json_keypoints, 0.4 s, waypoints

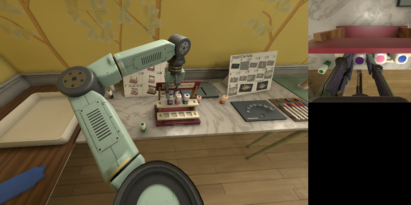R 674 -48 172, -2 0 -100, 14 -99 0, 28. Base. Camera 237 7 547, 70 6 -72, 9 -100 0
{"arm": {"points": [676.0, -48.1, 292.0, 670.6, -24.3, 172.1, 677.4, -71.9, 172.0]}, "base": [0.0, 0.0, 0.000]}

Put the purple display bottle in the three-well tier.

{"arm": {"points": [676.2, -47.9, 282.3, 672.7, -37.8, 162.3, 675.6, -58.0, 162.3]}, "base": [0.0, -0.1, 0.000]}
